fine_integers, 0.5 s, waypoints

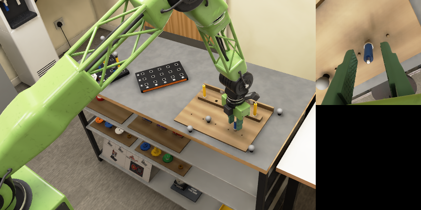R 838 -273 40, 0 0 -100, -37 -93 0, 36. Base. Camera 32 -697 1034, 51 53 -68, 61 -78 -15
83777,-27296,4049,-30818,5934,-18,3640,0,0,0

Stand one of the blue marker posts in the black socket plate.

83764,-27289,3990,-30819,5934,-19,0,-1,0,0
